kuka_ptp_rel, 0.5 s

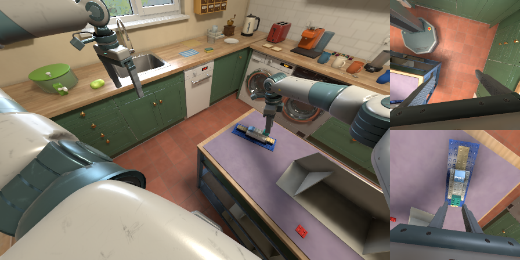R joints 91 3 -111 57 -87 88 -34, 725 -74 983, -2 -31 -95, 100 -4 0, 44. L joints 13 105 -3 117 108 -92 25, 400 543 1204, 0 0 -100, 0 100 0, 128. Torso joints 813. Base. Camera 121 42 1533, 54 32 -78, 51 -86 0

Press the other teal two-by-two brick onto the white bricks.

R: PTP_REL {A1 1.36, A2 5.69, A3 1.45, A4 15.08, A5 -0.03, A6 -2.98, A7 10.39}
L: PTP_REL {A1 0.22, A2 0.01, A3 -0.13, A4 0.13, A5 0.01, A6 -0.03, A7 0.09}
